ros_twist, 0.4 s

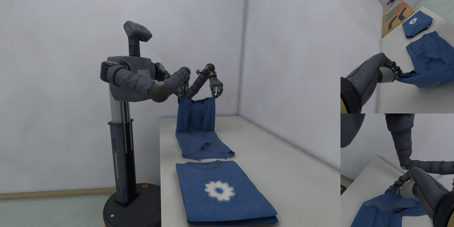R 290 170 271, -11 21 -97, -47 85 24, 0, tips 15 39 125, 21 50 126, 6 51 126, -13 47 122, -28 49 109. L 487 294 273, 2 -3 -100, -68 74 -4, 0, tips 15 -43 125, 22 -54 126, 2 -49 125, -12 -46 122, -28 -49 109. Base. Camera 818 -928 447, -47 85 -23, 88 48 -2

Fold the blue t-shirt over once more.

right_twist: {linear: {x: -0.018, y: 0.028, z: 0.001}, angular: {x: -0.01, y: 0.00, z: 0.09}}
right_gripper: {position: 0.000}
right_thumb: {thumb_x: 0.000, thumb_y: 0.000, thumb_z: 0.000}
right_index: {index_x: 0.000, index_y: 0.000, index_z: 0.000}
right_middle: {middle_x: 0.000, middle_y: 0.000, middle_z: 0.000}
right_ring: {ring_x: 0.000, ring_y: 0.000, ring_z: 0.000}
right_little: {little_x: 0.000, little_y: 0.000, little_z: 0.000}
left_twist: {linear: {x: -0.029, y: 0.046, z: 0.000}, angular: {x: 0.02, y: -0.01, z: 0.10}}
left_gripper: {position: 0.000}
left_thumb: {thumb_x: 0.000, thumb_y: 0.000, thumb_z: 0.000}
left_index: {index_x: 0.000, index_y: 0.000, index_z: 0.000}
left_middle: {middle_x: 0.000, middle_y: 0.000, middle_z: 0.000}
left_ring: {ring_x: 0.000, ring_y: 0.000, ring_z: 0.000}
left_little: {little_x: 0.000, little_y: 0.000, little_z: 0.000}
cmd_vel: {linear: {x: 0.000, y: 0.000}, angular: {z: -0.074}}
